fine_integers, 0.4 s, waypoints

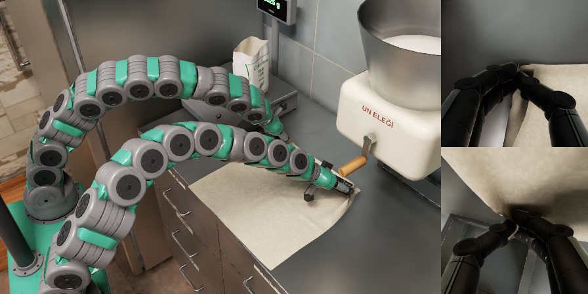R 893 -193 930, 75 -17 -64, -6 94 -33, 0, tips 0 -6 147, 12 5 148, -12 6 148. L 829 102 931, 51 14 -85, 22 -97 -3, 0, tips 0 6 147, 12 -5 148, -12 -4 148. Camera 243 -952 1966, 24 71 -66, 92 -38 -6
89312,-19298,92976,-2451,22740,-3511,0,0,-602,14691,1152,467,14835,-1151,601,14779,82933,10245,93104,-29195,-3204,-8285,0,0,551,14676,1152,-493,14792,-1151,-362,14751

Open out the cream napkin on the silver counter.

89718,-19325,92467,-2534,22775,-3422,0,0,438,14241,1152,-468,14460,-1151,-264,14429,83316,10456,92606,-29196,-3207,-8337,58,0,-436,14240,1152,334,14433,-1151,449,14393
